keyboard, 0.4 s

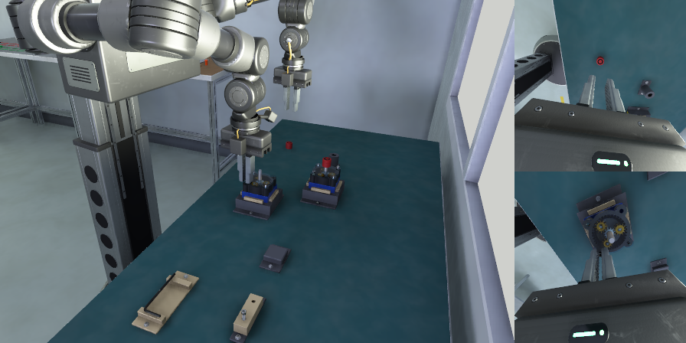R -23 429 781, 0 100 0, 87 0 -50, 7. L 112 369 1142, 0 100 0, 85 0 -53, 20. Base. Camera 515, 0 47 88, 100 -1 0

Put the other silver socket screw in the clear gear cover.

R> f1 s1 e49 x7
